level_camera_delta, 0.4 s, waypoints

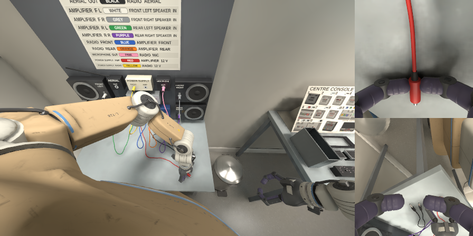R 325 544 98, -33 90 29, -66 0 -75, 20, tips 0 -19 130, 0 18 131. L 51 719 186, 10 99 -7, 60 -1 80, 8, tips 0 14 127, 0 -11 127. Base. Head 26 50. Camera 714, 0 77 64, 100 0 0

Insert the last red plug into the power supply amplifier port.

R500500500500500500501t500500500i500500500 L499497499500500500492t500486494i500519489 B500500500
